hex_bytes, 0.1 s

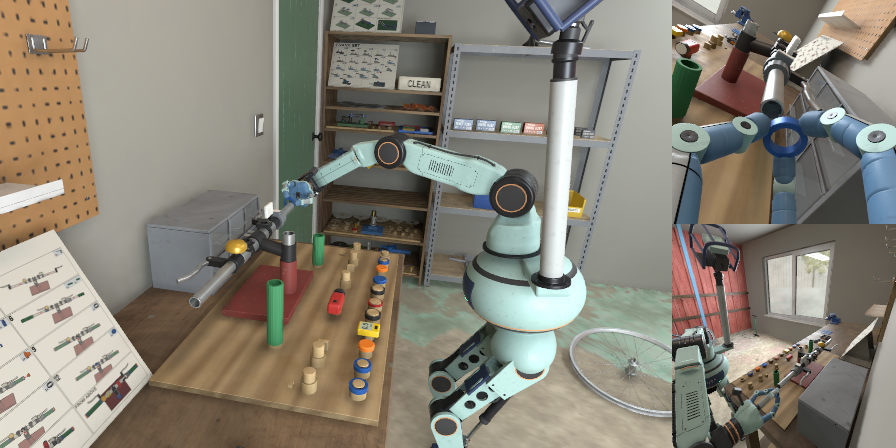R -122 382 1252, -19 0 -98, -98 0 19, 26, tips 0 -20 146, 19 11 146, -19 11 146. Base. Camera 1410, 2 34 94, 100 -5 0

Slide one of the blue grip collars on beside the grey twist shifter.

8007D084C80080C7F5EA8800800800800800800800800800800800800
